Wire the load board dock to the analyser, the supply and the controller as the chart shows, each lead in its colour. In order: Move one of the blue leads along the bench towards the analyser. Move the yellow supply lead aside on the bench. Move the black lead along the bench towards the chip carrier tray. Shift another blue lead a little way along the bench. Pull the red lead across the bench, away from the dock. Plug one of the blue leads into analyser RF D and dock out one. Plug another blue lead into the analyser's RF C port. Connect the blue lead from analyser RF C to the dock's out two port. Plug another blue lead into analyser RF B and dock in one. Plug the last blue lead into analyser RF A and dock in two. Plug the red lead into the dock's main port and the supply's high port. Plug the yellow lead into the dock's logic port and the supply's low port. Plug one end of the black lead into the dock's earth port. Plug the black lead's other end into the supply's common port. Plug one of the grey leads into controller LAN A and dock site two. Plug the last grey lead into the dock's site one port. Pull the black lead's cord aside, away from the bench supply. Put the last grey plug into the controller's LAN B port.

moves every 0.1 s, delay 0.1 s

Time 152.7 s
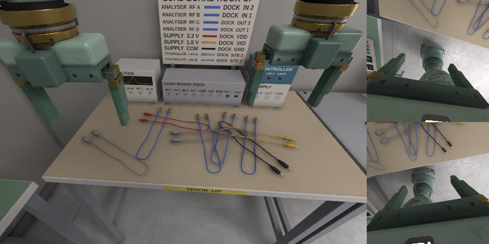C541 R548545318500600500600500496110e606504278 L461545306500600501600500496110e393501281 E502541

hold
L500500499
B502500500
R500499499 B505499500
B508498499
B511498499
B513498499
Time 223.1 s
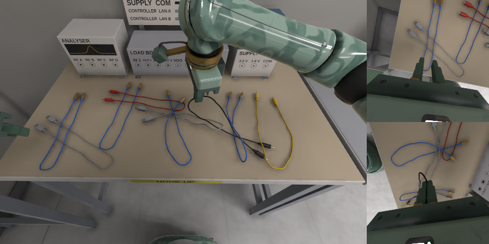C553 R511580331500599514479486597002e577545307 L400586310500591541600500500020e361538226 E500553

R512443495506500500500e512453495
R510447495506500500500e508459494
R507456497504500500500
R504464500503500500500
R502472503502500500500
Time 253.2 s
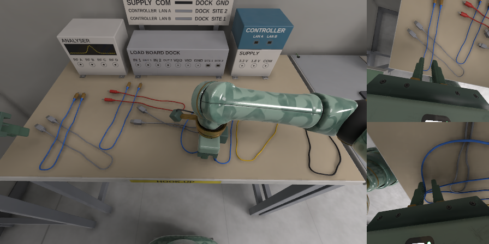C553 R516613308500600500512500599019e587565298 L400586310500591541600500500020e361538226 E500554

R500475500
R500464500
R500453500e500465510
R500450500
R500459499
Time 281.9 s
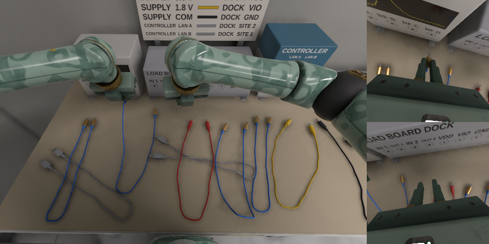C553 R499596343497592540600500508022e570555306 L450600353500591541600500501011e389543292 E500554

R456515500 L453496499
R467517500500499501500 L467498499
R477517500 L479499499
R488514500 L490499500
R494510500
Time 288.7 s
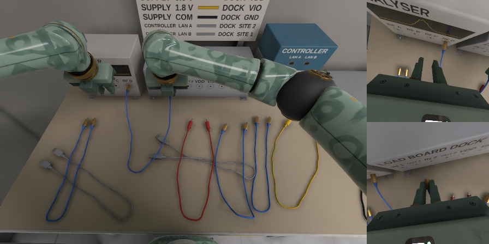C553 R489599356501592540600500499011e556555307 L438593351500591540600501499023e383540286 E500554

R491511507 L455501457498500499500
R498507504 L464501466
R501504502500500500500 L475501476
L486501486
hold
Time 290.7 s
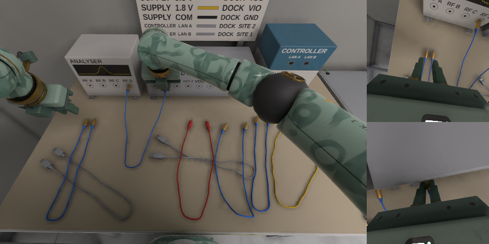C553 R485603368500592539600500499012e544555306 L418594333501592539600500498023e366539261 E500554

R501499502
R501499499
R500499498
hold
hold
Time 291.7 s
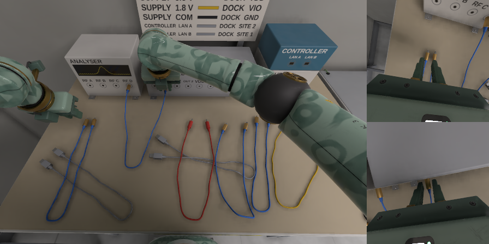C553 R485603367500591540600500499023e545555305 L418601335501592540600500499019e366541261 E500554

L498530506
L499521505501500500500e503504506
L500512503
L501505502
L500501500500500500481
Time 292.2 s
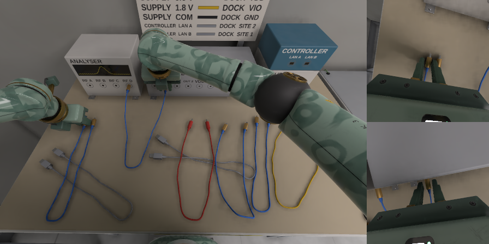C553 R485603367500591540600500499023e545555305 L417615338501591541600500498019e368545264 E500554

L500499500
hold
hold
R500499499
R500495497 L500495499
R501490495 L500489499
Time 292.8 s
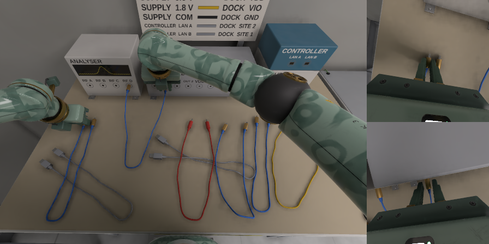C553 R485603367500592540600500499023e545555305 L417615338501591540600500498011e368546264 E500554

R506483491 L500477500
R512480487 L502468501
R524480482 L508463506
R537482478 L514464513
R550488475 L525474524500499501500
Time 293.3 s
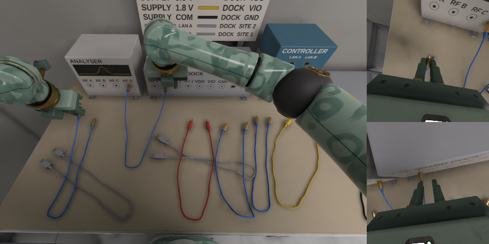C553 R492594360500591541600500499023e554553307 L419601340501591541600500498013e368542264 E500554

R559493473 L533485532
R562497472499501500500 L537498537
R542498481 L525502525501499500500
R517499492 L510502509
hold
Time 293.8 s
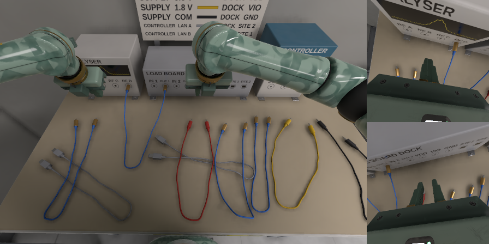C553 R516591348500591541600501499023e583553303 L433596353500591540600501499000e378542282 E500554

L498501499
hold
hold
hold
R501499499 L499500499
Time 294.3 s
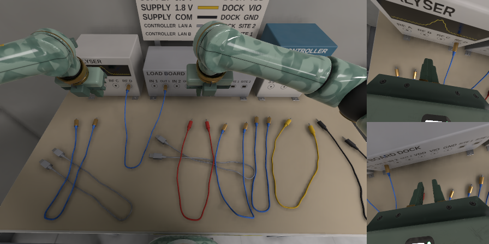C553 R517591348500591541600500499023e584553303 L433596354500591541600500499000e379542282 E500554

R509499496 L495500495500497500500
R519499491 L489500489500494500523
R534498483 L478500480500489500500
R548496477 L468502472499485500500
R558496473 L464507467499483500500
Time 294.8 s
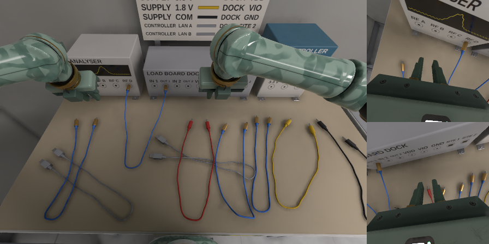C553 R527590343500591541600500499023e592553300 L427597348495591541599500511023e376541278 E500554

R561497472 L465513468499484500500
R563497471 L471517474499488500500
R563497471499500500500 L480519482499493500500
R562497471 L489516490499496500500
R562497472 L494511494
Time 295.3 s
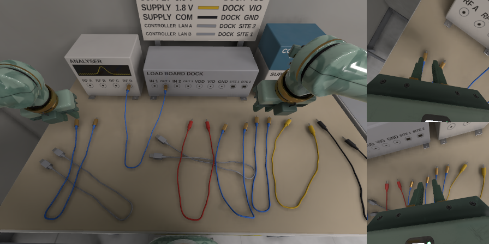C553 R559589328500591541600501499023e621550278 L412605335488592537595500532023e368542264 E500554

R563497471 L498505497500500500500
R562497471
R561497472 L500500500
R555497475
R541497481
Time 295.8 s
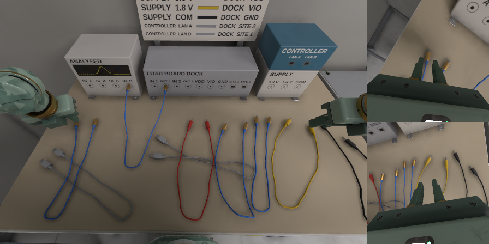C553 R590587313500591541600500499023e637538241 L411607335487592537595500532023e367543263 E500554

R527498487500500500500
R514499494
hold
hold
hold
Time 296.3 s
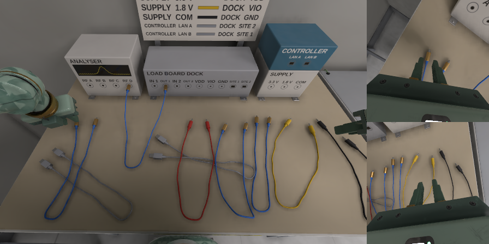C553 R600586309500591541600500499023e638530225 L411607335487592537595500532023e367543263 E500554

hold
R500500499
L500502501
L499506502501500500500
L498512504501501501500
L498516506501501501500
L498516506
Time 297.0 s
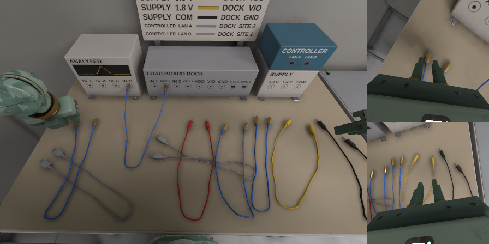C553 R600587309500591541600500499023e638530225 L410610336487592538595500532023e368544264 E500554

L498512505
L499507502
hold
L500500500501500500477
hold
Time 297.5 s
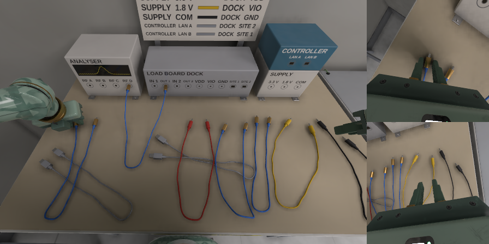C553 R600587309500591541600500499023e638530225 L410615338487591538595500532023e369546265 E500554

L500499499500500500500
hold
L500497500
L500492500
L501482500
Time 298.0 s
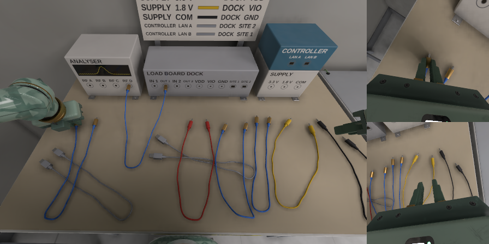C553 R600587309500591541600500499023e638530225 L410615338487591539595500532011e369546265 E500554

L501469501
L506462504500502500500
L514462510500505500500
L526469520500508500500e511488524
L539482530500512500500e520495536
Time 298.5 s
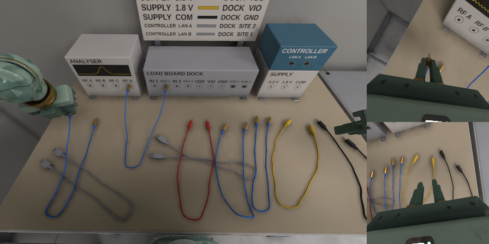C553 R600586309500591541600500499023e638530225 L413600340488591540596500528011e368542266 E500554

L546495536500514500500e527501542
L548505537500515500500
L541511533500513500500
L531514527501510499500
L519515519501506499500
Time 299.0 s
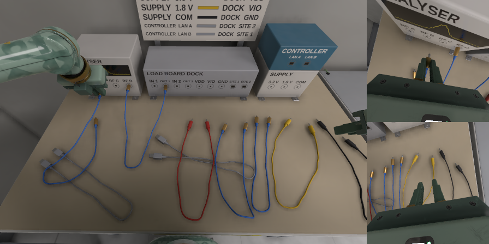C553 R600587309500591541600500499023e638530225 L433597355496592540600501507011e382542286 E500554

L508514512501503500500
L502510505
hold
hold
hold
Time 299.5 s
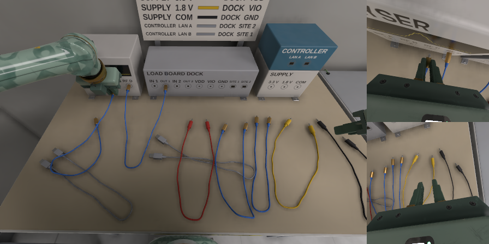C553 R600587309500591541600500499023e638530225 L440603362500591541600500500011e387546290 E500554

L500500500
L500500501
L500499503
L499499506499500499500
L499499509
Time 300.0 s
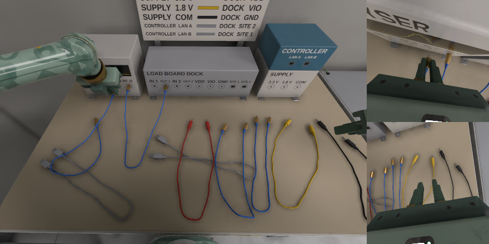C553 R600587309500591541600500499023e638530225 L440603363500591541600500500011e388546290 E500554

L499499511500501500500
L500499510
L499499510
L499499510
L499499510
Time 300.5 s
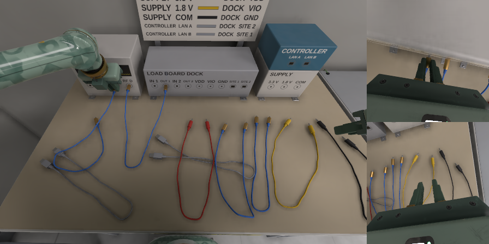C553 R600587309500591541600500499023e638530226 L440603368501592539600500499011e390546293 E500554

hold
L499500504
L499500500
L499500498
hold
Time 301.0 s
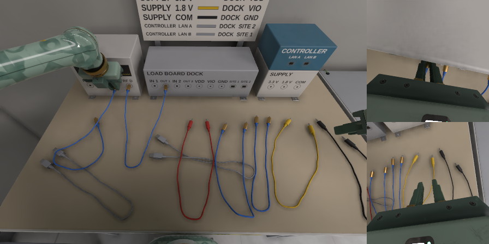C553 R600587309500591541600500499023e638530226 L440603368501592539600500499011e391546293 E500554

hold
L500500499499499500512
hold
L500499499500500500500
hold
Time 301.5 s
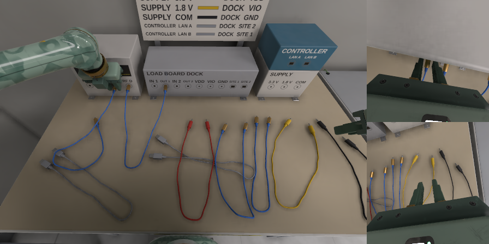C553 R600587309500591541600500499023e638530225 L440603368501592540600500499023e390546292 E500554

hold
L499496498
L499491495
L498485488500497500500
L496482480500493500500
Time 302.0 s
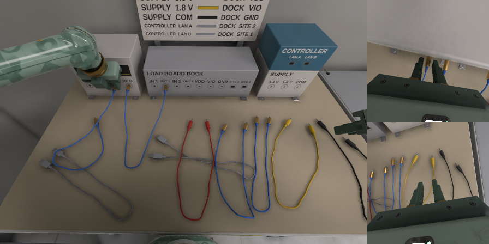C553 R600587309500591541600500499023e638530225 L440602367501592540600500499023e389545292 E500554

L490485468500485500500
L485493458500478500500
L482504452499473500500
L481515451499473500500
L484521460499479501500
